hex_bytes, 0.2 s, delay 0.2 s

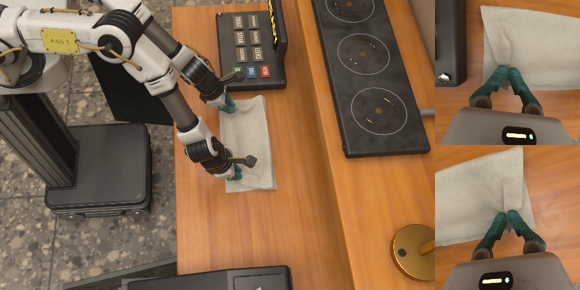R 49 1084 457, 45 89 3, 6 0 -100, 2. L 34 1085 668, 51 86 -6, -10 -1 -99, 1. Camera 2013, 0 89 45, 100 0 0

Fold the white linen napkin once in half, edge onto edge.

7D182681B8077D6806D2D7D27D980C8117F37EED3A
